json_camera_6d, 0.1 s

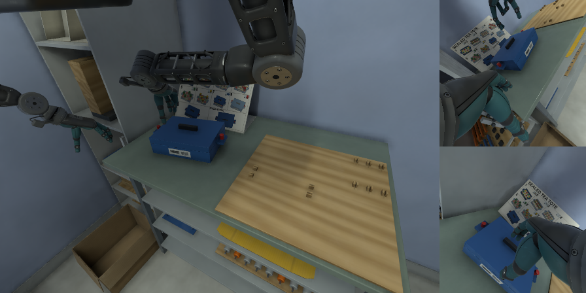R -193 -120 752, 5 80 59, 13 -59 79, 78, tips 15 0 124, 24 93 126, 6 93 125, -10 40 66. L -495 -9 788, 5 81 59, -84 35 -42, 96, tips 15 12 123, 21 -106 124, 4 -106 125, -13 -107 122. Base. Camera 532, -5 -81 -59
{"right": {"position": [-0.193, -0.120, 0.752], "rotation": [-0.990, -0.038, 0.135, 0.131, -0.594, 0.794], "gripper": 0.078, "thumb": [0.015, 0.000, 0.124], "index": [0.024, 0.093, 0.126], "middle": [0.006, 0.093, 0.125], "ring": [-0.010, 0.040, 0.066]}, "left": {"position": [-0.495, -0.009, 0.788], "rotation": [0.543, 0.473, -0.694, -0.838, 0.354, -0.415], "gripper": 0.096, "thumb": [0.015, 0.012, 0.123], "index": [0.021, -0.106, 0.124], "middle": [0.004, -0.106, 0.125], "ring": [-0.013, -0.107, 0.122]}, "base": [0.000, 0.000, 0.000]}

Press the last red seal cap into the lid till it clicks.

{"right": {"position": [-0.184, -0.117, 0.738], "rotation": [-0.990, -0.037, 0.136, 0.131, -0.591, 0.796], "gripper": 0.089, "thumb": [0.015, -0.005, 0.124], "index": [0.024, 0.099, 0.125], "middle": [0.006, 0.099, 0.125], "ring": [-0.010, 0.040, 0.066]}, "left": {"position": [-0.495, -0.008, 0.788], "rotation": [0.544, 0.474, -0.693, -0.838, 0.354, -0.416], "gripper": 0.096, "thumb": [0.015, 0.012, 0.123], "index": [0.021, -0.106, 0.124], "middle": [0.004, -0.106, 0.125], "ring": [-0.013, -0.107, 0.122]}, "base": [0.000, 0.000, 0.000]}
